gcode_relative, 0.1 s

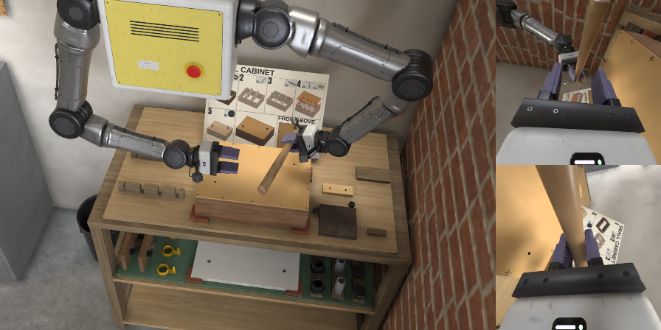R 117 -320 247, 26 86 -43, 13 41 90, 23. L -12 -165 270, 0 -100 0, 0 0 -100, 50. Base. Camera -1106 -268 1416, 69 4 -73, 11 -99 5

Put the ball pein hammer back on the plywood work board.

T1 G91 G1 X5.6 Y-15.0 Z-0.2 A-2.7 B1.0 C-2.1 S0.0
